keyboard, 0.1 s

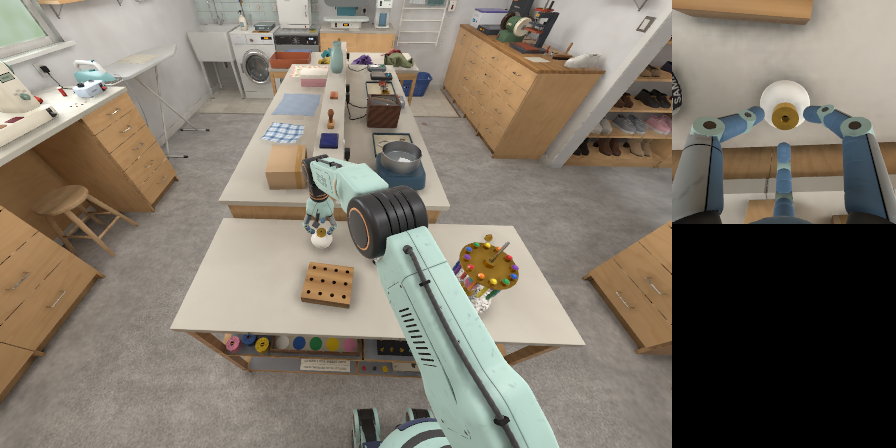R -52 647 557, 0 100 0, -82 0 57, 52, tips 0 -34 147, 30 17 147, -29 17 147. Base. Camera 742, 0 75 66, 100 0 0

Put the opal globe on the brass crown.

> f6 x8 thumb 0 6 0 index -5 -3 0 middle 5 -3 0
